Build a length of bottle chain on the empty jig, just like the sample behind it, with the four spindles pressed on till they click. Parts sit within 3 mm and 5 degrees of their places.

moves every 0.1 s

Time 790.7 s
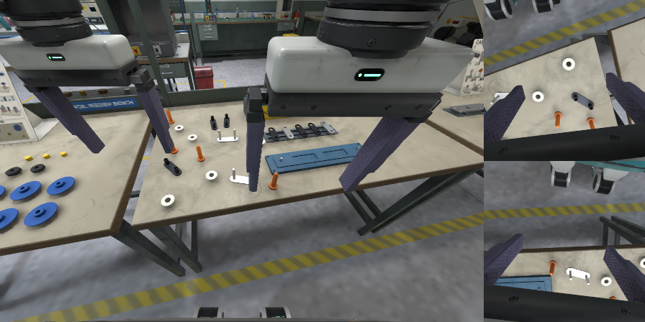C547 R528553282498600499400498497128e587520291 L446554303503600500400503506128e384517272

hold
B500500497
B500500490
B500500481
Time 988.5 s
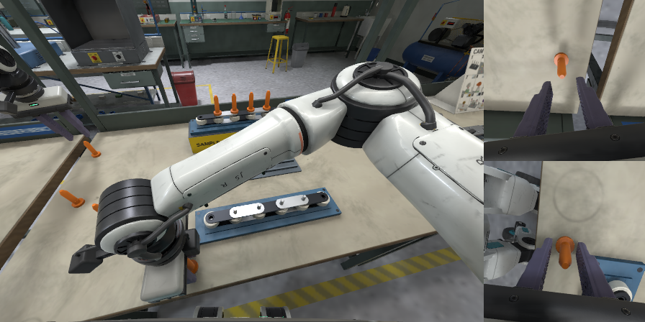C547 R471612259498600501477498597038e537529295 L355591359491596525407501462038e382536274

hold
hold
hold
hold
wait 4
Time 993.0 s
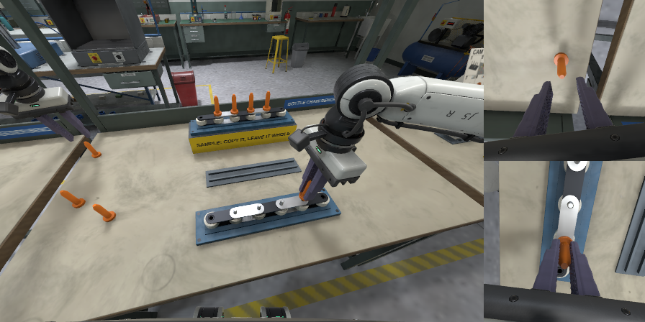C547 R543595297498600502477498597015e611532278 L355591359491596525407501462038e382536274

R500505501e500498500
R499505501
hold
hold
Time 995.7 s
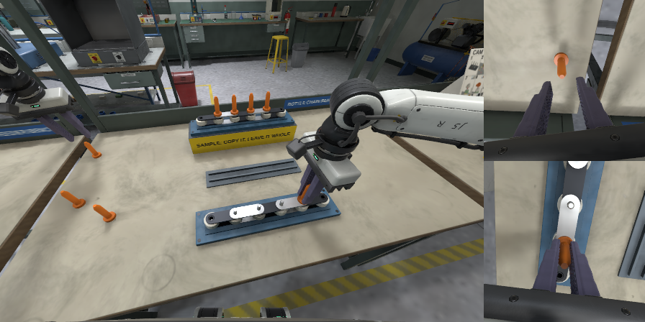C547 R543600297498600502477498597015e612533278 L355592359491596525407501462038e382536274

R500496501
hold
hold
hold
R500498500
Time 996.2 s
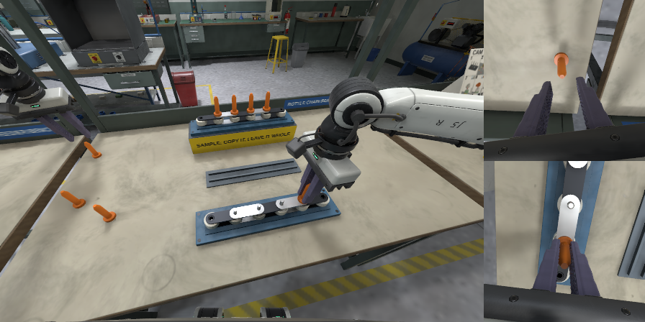C547 R543599297499600501477498597015e611533278 L355592359491596525407501462038e382536274

R500500500
R500501500
R500501500
R499501499
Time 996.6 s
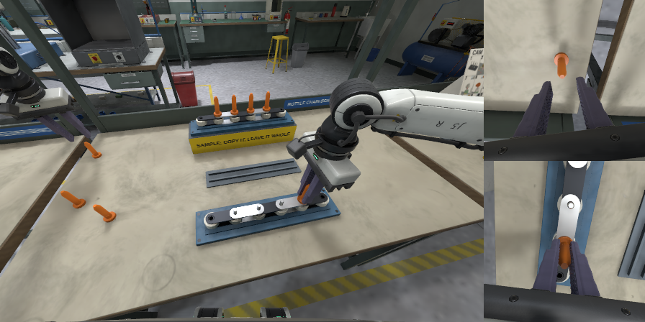C547 R543600297498600502477498597015e611534278 L355592359491596525407501462038e382536274

hold
hold
R499501500500500500525
hold
hold
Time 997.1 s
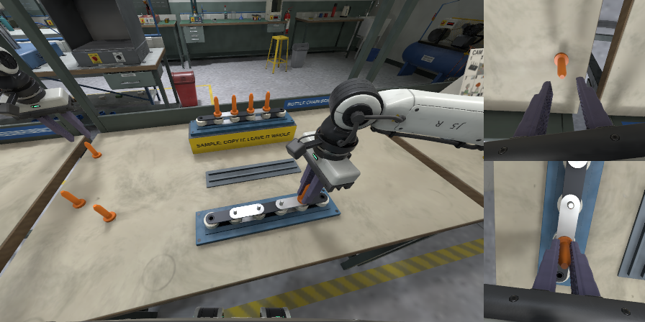C547 R543600297498600502477498597025e611534278 L355592359491596525407501462038e382536274

hold
hold
hold
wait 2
R500497499 L500501500
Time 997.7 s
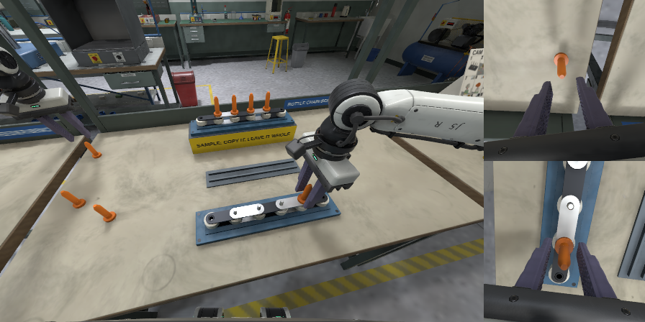C547 R543600297498600502477498597040e611534278 L355592359491596525407501462038e382536274

R500492499 L501503500
R500483499 L501505500
R500476500 L501507500
R500471500 L501509499
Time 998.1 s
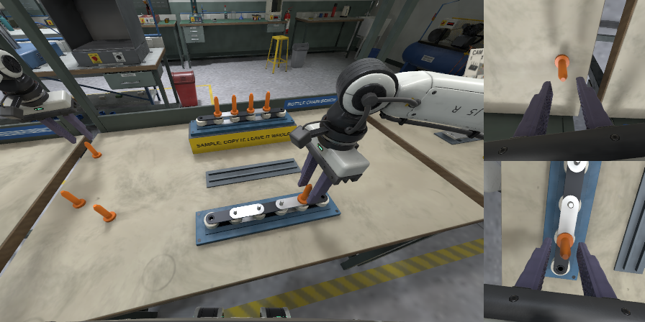C547 R543592297498600502477498597040e611531278 L355594359491596525407501462038e382537274

R500469501 L500510499
R506471499 L500511499
R514475497 L501511499
R525480495 L501510500
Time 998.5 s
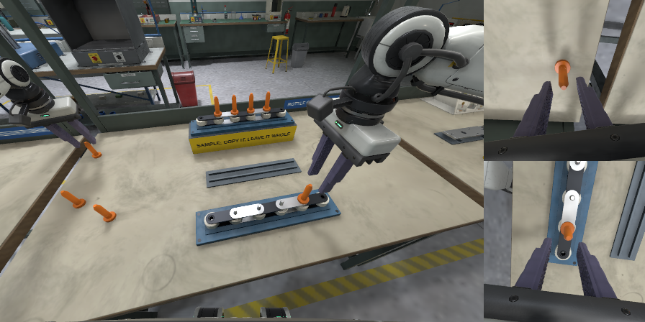C547 R547580296498600502477498597040e613526275 L356599359491596525407501462038e381539273

R534485493 L501510501
R542490492e527502467 L502510500
R547494491e527505463 L501510499
R549495491e525508462 L499510499
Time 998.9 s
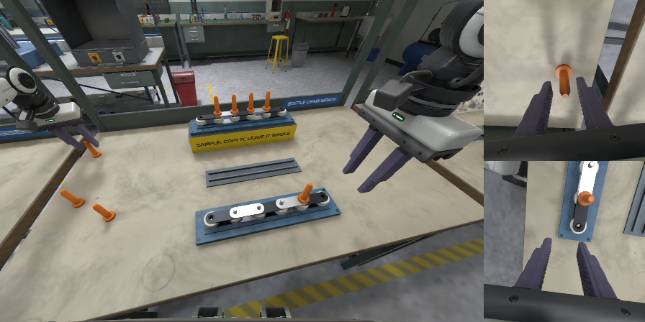C547 R566575292498600502477498597040e624527262 L356603359491596525407501462038e380541273

R549495491 L500511500
R549495491 L500512500
R548495491 L500511500
R544496490 L500509500
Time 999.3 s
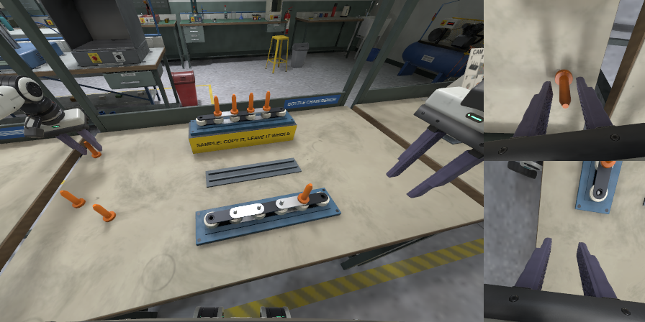C547 R587573288498600502477498597040e632531245 L356608359491596525407501462038e380543273

R538496490 L500509500
R526497492 L500507500
R515498496
R507499498
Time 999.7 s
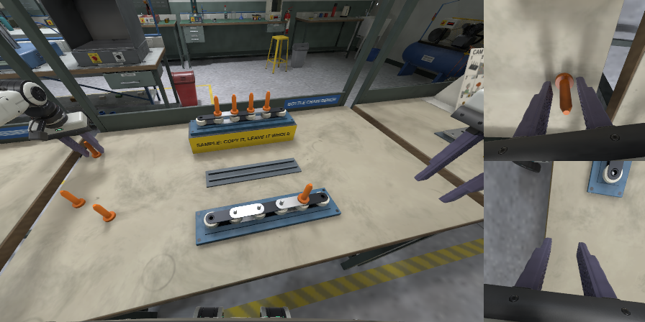C547 R597572285498600502477498597040e635534236 L356610359491596525407501462038e381545273

L499500500
hold
hold
L500500500500500500468
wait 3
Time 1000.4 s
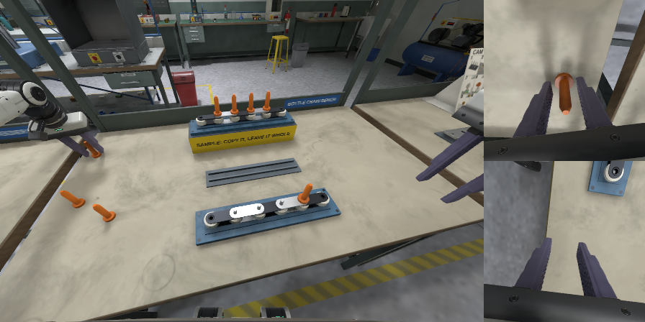C547 R597571285498600502477498597040e635534235 L356610359491596525407501462038e381545273

hold
hold
hold
hold
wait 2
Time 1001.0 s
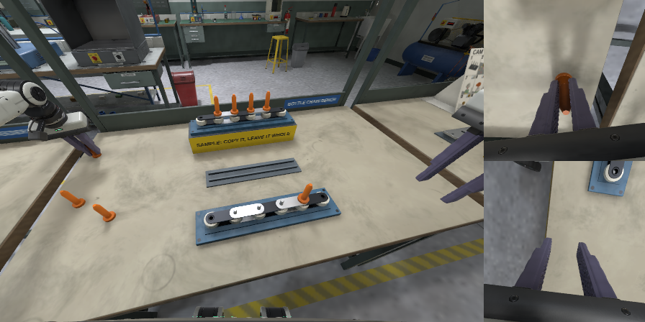C547 R597571285498600502477498597040e635534235 L356610359491596525407501462015e381545273

L501496500
L501491500
L500482500
L500474500
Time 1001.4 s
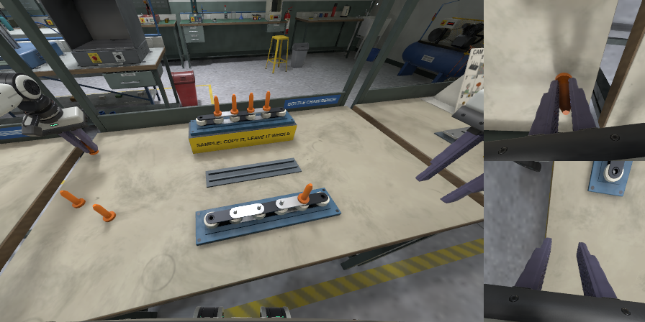C547 R597571285498600502477498597040e635534235 L356605359491596525407501462015e380543273

L501467499
L505466498500501500500
L513470495500504500500
L521477492500507500500
